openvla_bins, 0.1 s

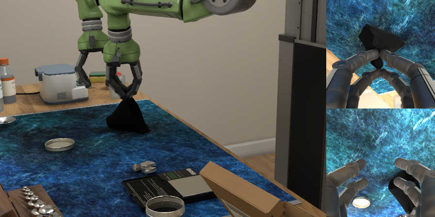R -191 -78 1479, 9 99 12, 100 -9 2, 44, tips 18 -30 147, 18 30 146, -18 30 146, -18 -30 146. L -99 -48 1342, 5 86 50, -99 -1 12, 0, tips 18 5 147, 18 -10 147, -18 -5 147, -18 5 147. Camera 439, -2 -96 -28

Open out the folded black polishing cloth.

128 131 128 128 127 128 91 128 128 128 128 128 128 128 128 128 128 128 128 123 122 124 128 123 127 0 128 128 128 128 128 128 128 128 128 128 128 128
